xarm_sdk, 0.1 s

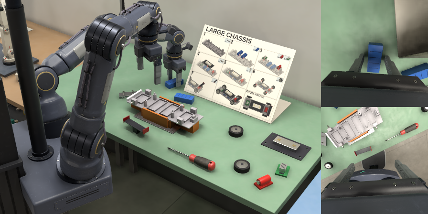R 373 -56 290, 0 0 -100, 0 -100 0, 110. L 667 251 21, -1 0 -100, 7 -100 0, 56. Base. Camera -327 -1349 1101, 42 73 -54, 86 -51 -1
right.set_servo_cartesian([372.9, -55.6, 289.9, 180.0, 0.1, 0.0])
right.set_gripper_position(850)
left.set_servo_cartesian([666.6, 251.1, 20.6, 180.0, 0.3, 3.9])
left.set_gripper_position(429)
base.move(0.0, 0.0, 0.0)

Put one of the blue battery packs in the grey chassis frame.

right.set_servo_cartesian([373.1, -55.5, 289.9, 179.9, 0.0, 0.0])
left.set_servo_cartesian([666.3, 251.0, 20.6, 180.0, 0.3, 3.9])
left.set_gripper_position(120)
base.move(-0.1, -0.1, 0.0)
